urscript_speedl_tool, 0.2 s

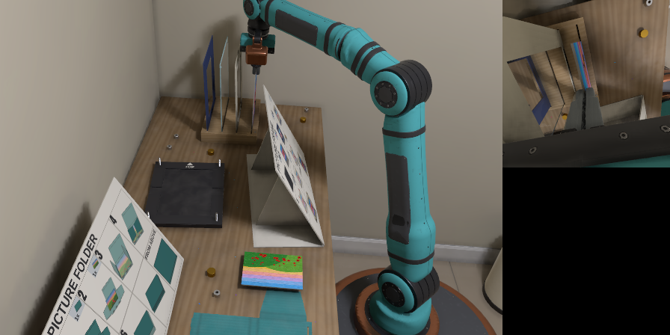R 49 779 1535, 0 100 1, 100 0 -5, 2. Base. Camera 1001, 3 61 79, 100 -4 0

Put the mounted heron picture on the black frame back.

speedl(in_tool([-0.007, 0.000, -0.105, 0.00, 0.00, 0.00]), a=5)
rq_move(255)
set_base([0.000, 0.000, 0.00])
